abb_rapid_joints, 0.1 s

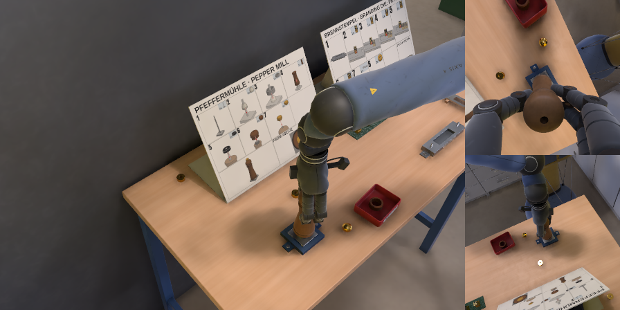R joints 138 37 -129 121 -67 29 18, 642 -219 130, -3 -2 -100, -84 53 1, 29, tips 0 -28 176, 15 24 178, -15 24 178. Torso joints 530. Base. Camera 237 337 1034, 53 -43 -73, -63 -77 -1
MoveAbsJ [138.0,36.7,-128.8,120.6,-67.4,29.3,18.5], vmax, fine, tool0;
g_MoveTo 28.8;
Set_thumb [0.0,-27.6,176.2];
Set_index [15.2,23.9,177.7];
Set_middle [-15.2,23.6,177.7];
Set_torso [530.5];
Set_base [0.0,0.0,0.0];

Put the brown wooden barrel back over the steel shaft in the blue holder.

MoveAbsJ [136.4,37.4,-127.3,120.8,-68.4,28.1,18.6], vmax, fine, tool0;
g_MoveTo 13.9;
Set_thumb [0.0,-9.6,170.2];
Set_index [15.2,8.9,172.7];
Set_middle [-15.2,8.6,172.7];
